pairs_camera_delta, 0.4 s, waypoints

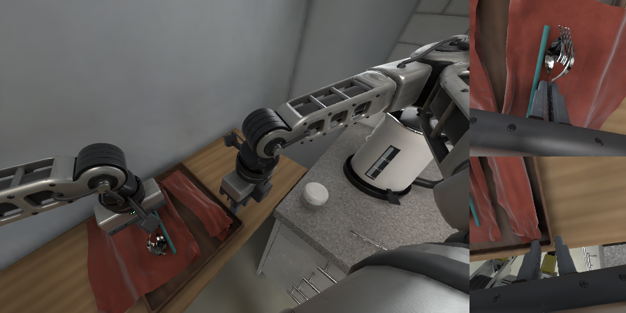R 11 114 411, -18 72 68, 70 -39 60, 22. L -202 165 416, 0 71 71, -79 44 -43, 5. Base. Head -22 45. Camera 449, 0 -71 -71

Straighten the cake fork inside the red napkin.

R: position x=-1 y=+1 z=-1 rotation rx=+0.6 ry=+0.0 rz=+0.0 | L: position x=+0 y=+1 z=+1 rotation rx=+0.0 ry=-0.1 rz=-0.1 grip=-4 | base forward=+0 left=+0 turn_left=+0.0 | head pan=+0.1 tilt=+0.0
